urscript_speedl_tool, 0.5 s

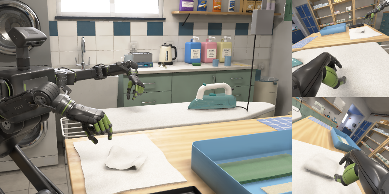R -140 359 892, 33 94 8, 94 -32 -14, 20, tips 15 22 125, 15 72 125, 6 43 74, -10 40 66, -22 39 59. L -78 392 1573, -25 89 -38, -64 14 75, 17, tips 15 -24 124, 15 -69 125, 6 -43 74, -10 -40 66, -21 -39 60. Camera 462, 0 24 97, 100 -1 0

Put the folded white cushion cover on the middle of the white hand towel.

speedl(in_tool([0.003, 0.004, -0.004, 0.03, 0.02, 0.03]), a=5) # right
rq_move(202) # right
set_thumb([0.000, 0.000, 0.000]) # right
set_index([0.000, 0.000, 0.000]) # right
set_middle([0.000, 0.000, 0.000]) # right
set_ring([0.000, 0.000, 0.000]) # right
set_little([0.000, 0.000, 0.000]) # right
speedl(in_tool([0.000, 0.000, 0.000, 0.00, 0.00, 0.00]), a=5) # left
rq_move(209) # left
set_thumb([0.000, 0.000, 0.000]) # left
set_index([0.000, 0.000, 0.000]) # left
set_middle([0.000, 0.000, 0.000]) # left
set_ring([0.000, 0.000, 0.000]) # left
set_little([0.000, 0.000, 0.000]) # left
